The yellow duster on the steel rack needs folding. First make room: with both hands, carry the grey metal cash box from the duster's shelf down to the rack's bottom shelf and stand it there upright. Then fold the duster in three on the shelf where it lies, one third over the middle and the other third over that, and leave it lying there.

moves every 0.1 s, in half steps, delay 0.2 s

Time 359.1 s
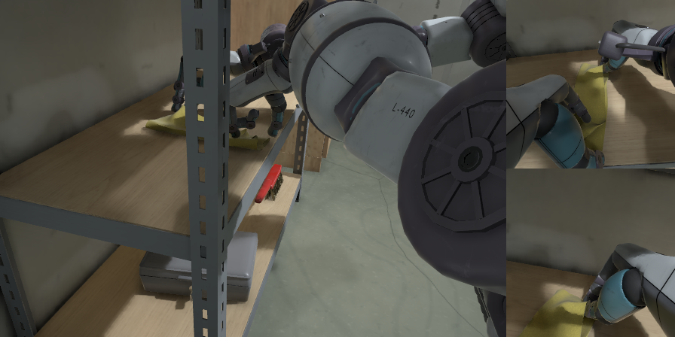C527 R464571456452584475416464540000t519547654i526563655m509556579e625523459 L502572430511592539599490497034t521479653i521405655m509445592e541526294

hold
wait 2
L502504501499500497500
L506504501
L511502501
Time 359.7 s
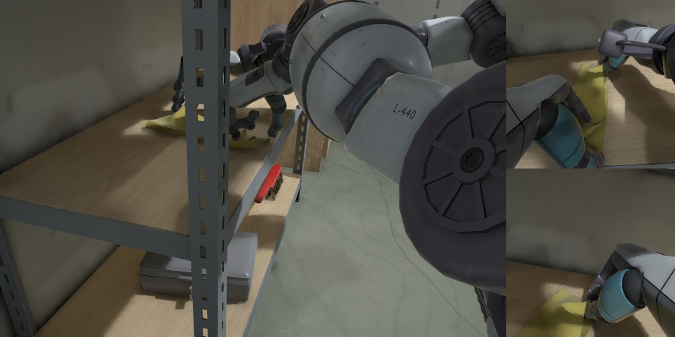C527 R464571456452584475416464540000t519547654i526563655m509556579e625523459 L502573430510592539599490497034t521479653i521405655m509445592e541526294

L515504501
L517504502
L516502503
L516504503i500502499
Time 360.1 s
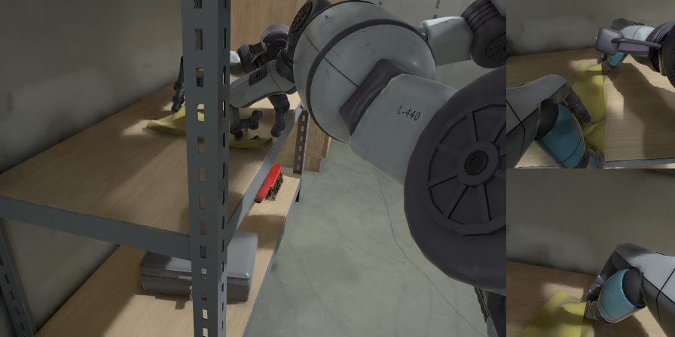C527 R464571456452584475416464540000t519547654i526563655m509556579e625523459 L504573430511592539599489497034t521479653i521405655m509445592e542526294

L516504503
L517502502
L517502502
L514502502
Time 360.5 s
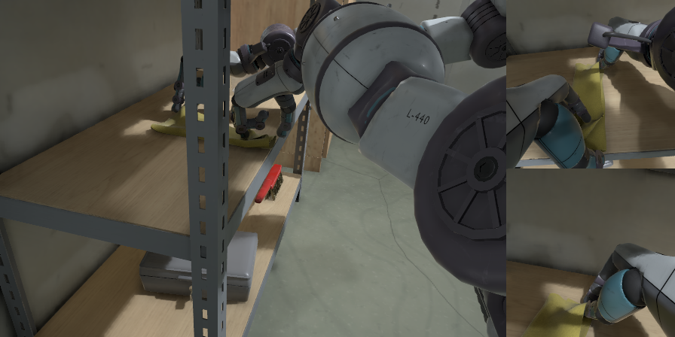C527 R464571456452584475416464540000t519547654i526563655m509556579e625523459 L508573431511592539599489497034t521479653i521405654m509445592e545527294

Li500501500
L504502500i500502501
hold
hold
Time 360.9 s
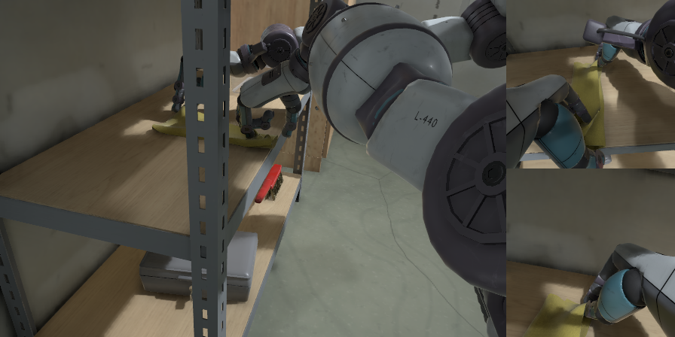C527 R464571456452584475416464540000t519547654i526563655m509556579e625523459 L510573431511592539599489497034t521479653i521405654m509445592e546527295

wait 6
Li500503499
hold
hold
Li500502500
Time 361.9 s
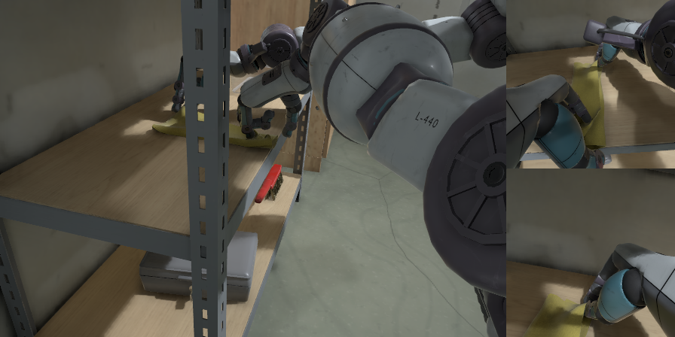C527 R464571456452584475416464540000t518547654i526563655m509556579e625523459 L510573431511592539599489497033t521479653i522406654m509445592e546527295

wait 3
R499504497
R499510493
R498514490
R497516492
R498514495 Li500501500
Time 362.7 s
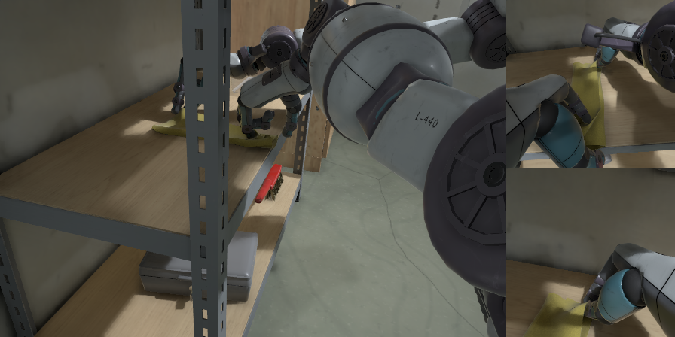C527 R464572455452584475416464539000t518547654i526563655m509556579e625524458 L510573431511592539599489497033t521479653i522406654m509445592e546527295

R499514497
R499516497
R499512497
hold
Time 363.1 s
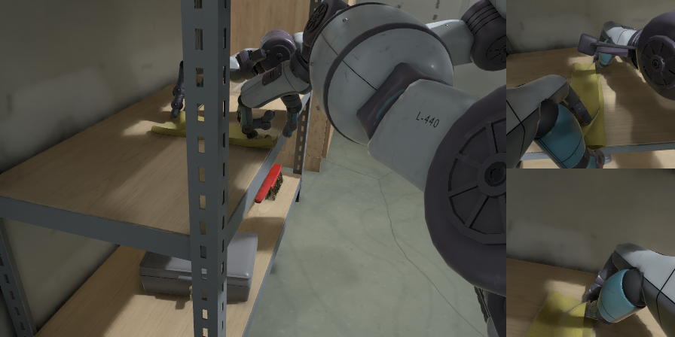C527 R463573454452584475416463539000t519548654i526563655m509556579e625524457 L510573431511592539599489497033t521479653i522406655m509445592e546527295

R501510498
hold
R501508498
Li499501500
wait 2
L500496500504498500500i499500500
L502494501509498500500
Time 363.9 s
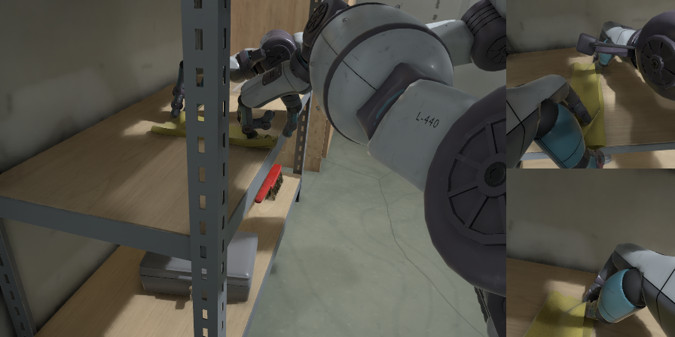C527 R463573454452584475416463539000t519548654i526563655m509556579e625524457 L510573431511592539599489497033t521479653i521406655m509445592e546527295

L509492504515500501500
L516492508521502503500i499500500
L521494508522502504500i500499500
L520494505521502503500i500500499
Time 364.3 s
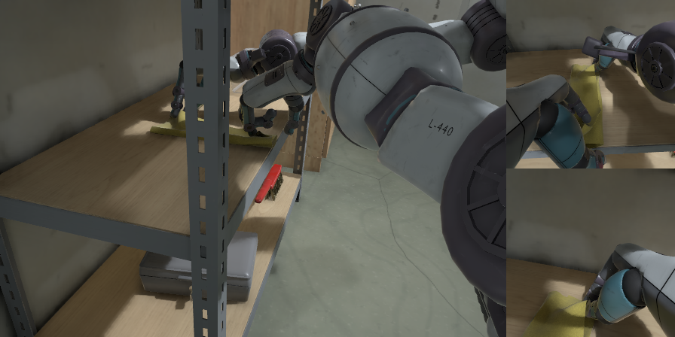C527 R463573454452584475416463539000t519548654i526563655m509556579e625524457 L512571432510588547599491496034t521479653i521405655m509445592e549528291

L509488500513502504500i500500499
L498482495506502505500i500501500e495496482
L493480492503502508500i500500501e487494485
L489480490500504509500
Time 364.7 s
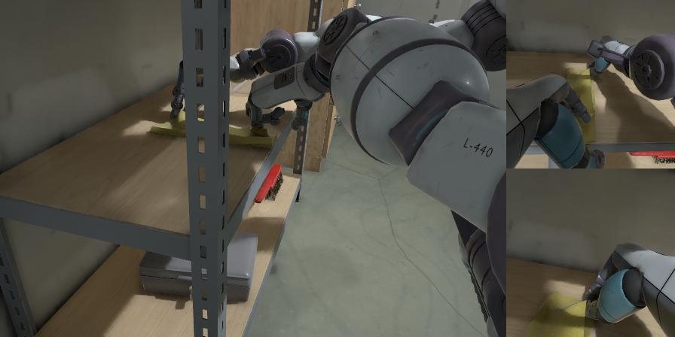C527 R463573454452584475416463539000t519548654i526563655m509556579e625524457 L514569433508583555600494494033t521479653i521405654m509445592e552529287

L478482490497504510500
L466484488495504511500
L474490490496502509500
hold
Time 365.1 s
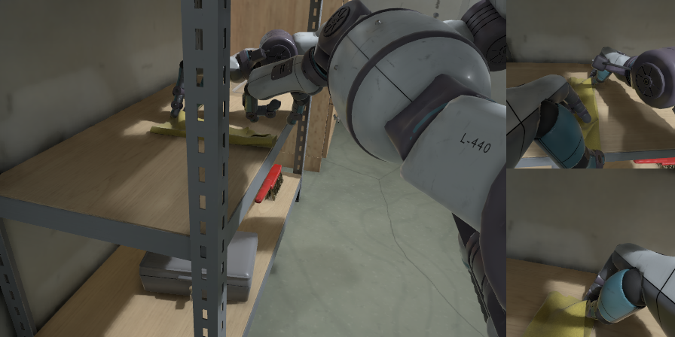C527 R463573454452584475416463539000t519548654i526563655m509556579e625524457 L511565431504584554600501492034t521479653i521405655m509445592e549527285

hold
hold
hold
L493502497503502504500t500499500i500503500
L487504494504502506500t500495500i500505500
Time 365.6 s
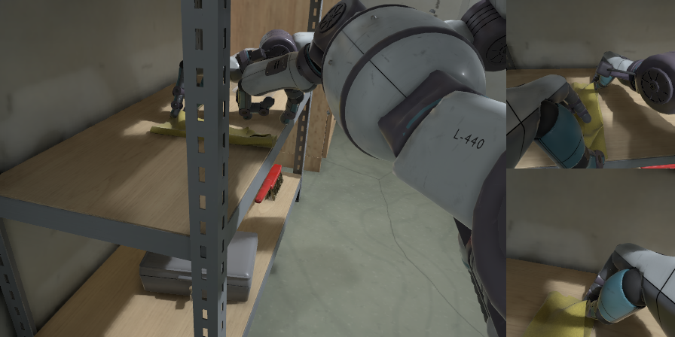C527 R463573454452584475416463539000t519548654i526563655m509556579e625524457 L508564429502585553600504491034t521479653i521405655m509445592e548526284

L484504492505502507500i500505500
L484502492505502507500t500496500i501505500
L482502491505502507500t500497500i501505500
L482504491505502507500t500497500i501505500
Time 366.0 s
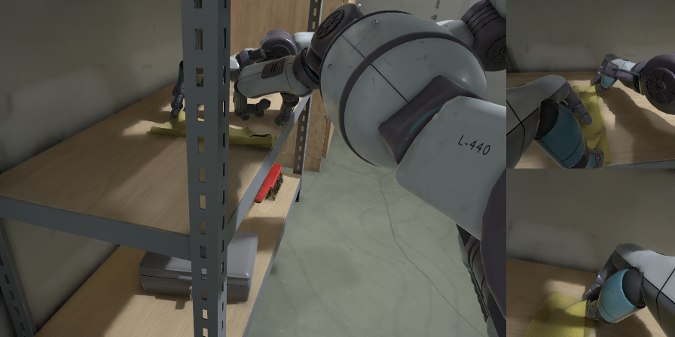C527 R463573454452584475416463539000t519548654i526563655m509556579e625524457 L505564428499583556599509490026t521475653i522411655m509445592e547526281

L484504492506502510500t500496500i500505500e495494482
L484502492506502510500t500495500i500505500e495494482
L484502492505502507500i500505500e499494484
L484504492505502507500t500495500i501505500
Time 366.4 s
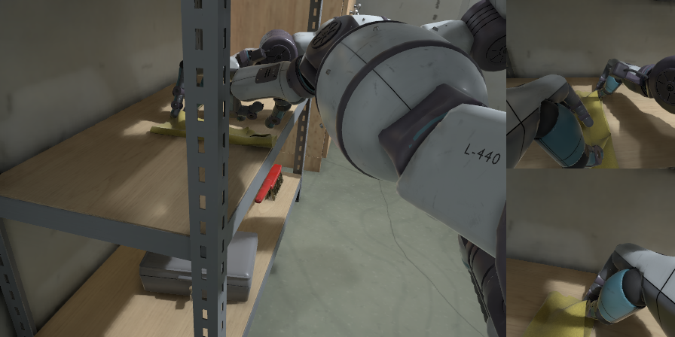C527 R463573454452584475416463539000t519548654i526563655m509556579e625524457 L502565426494581559598515489019t521471653i523417655m509445592e547525277

L484504492505502507500i501505500
L484504492505502509500t500495500i501505500
L484502492505502507500t500493500i500504500
L487504494504502506500t500495500i500505500
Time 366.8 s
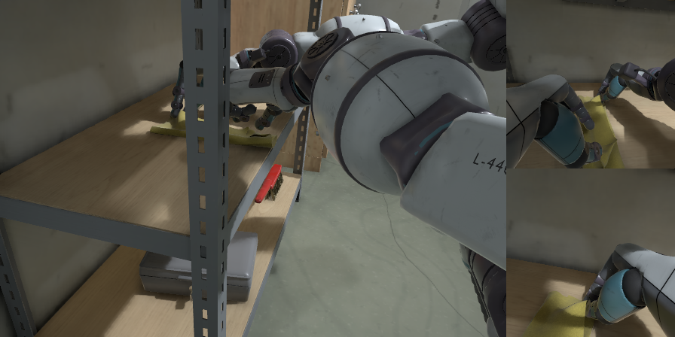C527 R463573454452584475416463539000t519548654i526563655m509556579e625524457 L498565425491578562597521488011t522466653i524423655m509445592e547524275

L493512497503502504500t500496500i501505500
L498520499t500496500i501505500
L500524500t500496500i501506500
L500522500t499496500i500506500
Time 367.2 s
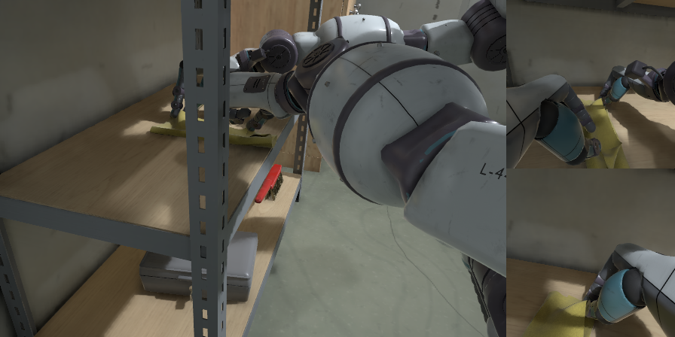C527 R463573454452584475416463539000t519548654i526563655m509556579e625524457 L496567424490577563596524487004t522461653i524428655m509445592e548524273

L500520500t499496500i500505500e503502504
L500518500t500495500i501505499e501502503
L499510502t500495500i501505499e501502503
Lt500495500e502502501
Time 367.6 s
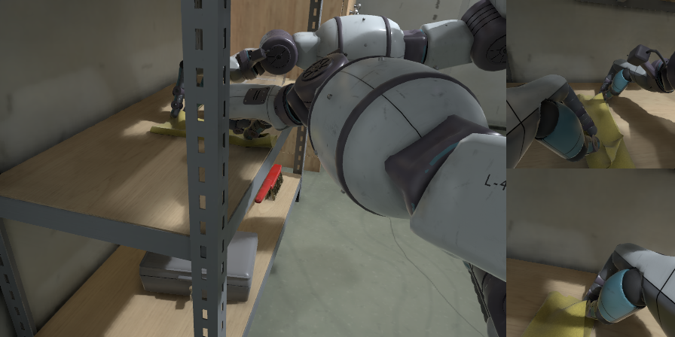C527 R463573454452584475416463539000t519548654i526563655m509556579e625524457 L496571424490577563596524487000t521455653i525435655m509445592e550525274

Lt500495500i500503499
Lt500493499
Lt500492499
Lt501495499i501504499
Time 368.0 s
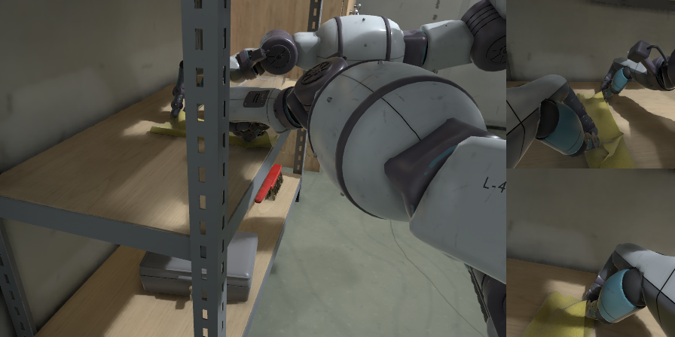C527 R463573454452584475416463539000t519548654i526563655m509556579e625524457 L496572424490577563596524487000t521453654i525437655m509445592e550525274

Lt501492498i501507498m500501498
Lt501491497i501509497m500501496
Li501509497
Lt501491497m500500496
